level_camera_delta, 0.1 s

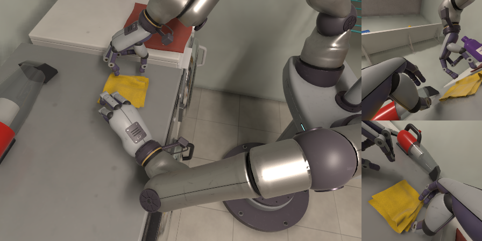R -129 529 539, -5 100 -1, -99 -5 -15, 58, tips 16 14 137, 26 89 138, 6 89 138, -11 31 88. L -149 511 372, -62 47 63, 33 88 -34, 40, tips 17 -23 137, 25 -80 138, 6 -80 138, -11 -31 88. Camera 574, 4 83 56, 100 -5 0

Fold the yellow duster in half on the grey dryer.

R499505499500497501501t500500500i500500500m500500500r500501500 L500500500500500500501t500501499i500500500m500500500r500500500
